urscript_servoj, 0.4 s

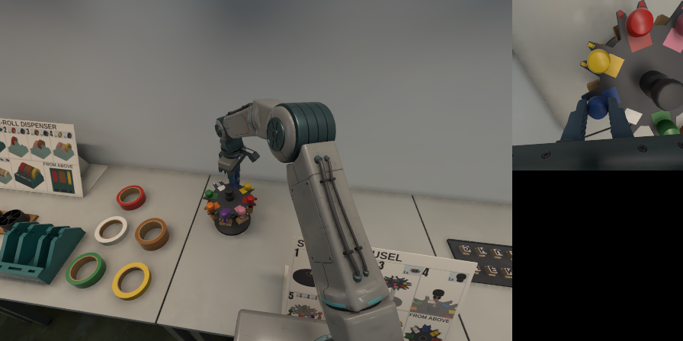R joints -22 52 14 76 -14 54 -32, 597 309 158, 0 0 -100, -94 33 0, 25. Torso joints 581. Base. Camera 4 160 814, 70 8 -71, 12 -99 0
servoj([-0.3755, 0.9008, 0.2493, 1.3297, -0.2420, 0.9454, -0.5573])
rq_move(196)
set_torso([0.581])
set_base([0.000, 0.000, 0.0000])

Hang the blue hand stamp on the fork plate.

servoj([-0.3777, 0.9073, 0.2479, 1.3365, -0.2433, 0.9337, -0.5542])
rq_move(254)
set_base([0.000, 0.000, 0.0001])
